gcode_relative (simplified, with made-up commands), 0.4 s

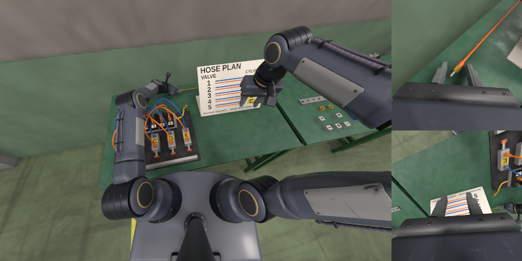R 378 -203 336, 17 -1 -99, 4 100 0, 42. L 794 131 18, 58 -50 -64, -65 -76 0, 42. Base. Head 0 60. Camera 40 0 715, 50 0 -87, 0 -100 0

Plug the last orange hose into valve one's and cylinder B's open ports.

T2 G91 G1 X-0.6 Y-0.4 Z-0.9 A0.0 B0.0 C0.0 S1.8
